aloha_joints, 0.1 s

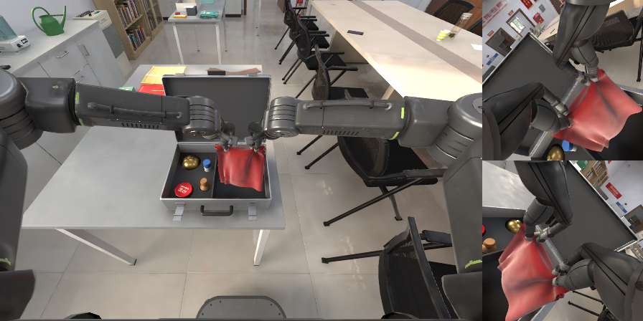R joints 95 34 -103 107 56 -59 65, 542 -44 999, 1 0 -100, 93 36 1, 0, tips 13 31 106, 23 41 105, 7 43 107, -8 36 47, -18 35 43. L joints 104 31 -114 107 60 -51 69, 542 40 1000, 1 0 -100, -92 38 -1, 1, tips 12 -29 105, 18 -43 106, 3 -42 105, -8 -36 47, -18 -35 43. Torso joints 757. Base. Head 0 50. Camera 132 0 1423, 64 0 -77, 0 -100 0
[1.815, 0.533, -1.997, 1.866, 1.043, -0.885, 1.208, 0.01, 0.012, -0.029, 0.105, 0.018, -0.043, 0.106, 0.003, -0.042, 0.105, -0.008, -0.036, 0.047, -0.018, -0.035, 0.043, 1.653, 0.585, -1.799, 1.872, 0.985, -1.023, 1.131, 0.00, 0.013, 0.031, 0.106, 0.023, 0.041, 0.105, 0.007, 0.043, 0.107, -0.008, 0.036, 0.047, -0.018, 0.035, 0.043, 0.757, 0.000, 0.000, 0.000, 0.000, 0.871]

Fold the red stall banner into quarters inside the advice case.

[1.900, 0.568, -1.979, 1.993, 1.091, -0.952, 1.251, 0.00, 0.015, -0.053, 0.094, 0.016, -0.030, 0.100, 0.004, -0.032, 0.099, -0.008, -0.035, 0.047, -0.018, -0.035, 0.043, 1.711, 0.623, -1.768, 1.996, 1.027, -1.105, 1.173, 0.00, 0.015, 0.057, 0.095, 0.016, 0.030, 0.100, 0.003, 0.029, 0.099, -0.008, 0.037, 0.047, -0.017, 0.034, 0.043, 0.757, 0.000, 0.000, -0.001, 0.001, 0.871]
